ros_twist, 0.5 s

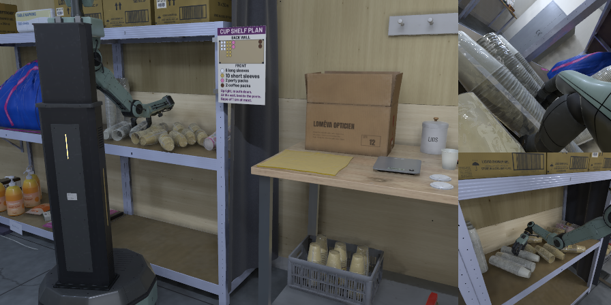R 705 -29 877, 22 35 -91, -11 93 34, 61, tips 21 16 149, 27 97 150, 5 97 150, -16 94 145. Base. Camera -1814 -900 1326, 97 11 -23, 11 -99 -1

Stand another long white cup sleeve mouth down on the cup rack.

twist: {linear: {x: 0.023, y: -0.002, z: 0.127}, angular: {x: 0.11, y: 0.19, z: -0.43}}
gripper: {position: 0.047}
thumb: {thumb_x: 0.000, thumb_y: 0.000, thumb_z: 0.000}
index: {index_x: 0.000, index_y: 0.000, index_z: 0.000}
middle: {middle_x: 0.000, middle_y: 0.000, middle_z: 0.000}
ring: {ring_x: 0.000, ring_y: 0.000, ring_z: 0.000}
cmd_vel: {linear: {x: 0.000, y: 0.000}, angular: {z: 0.000}}
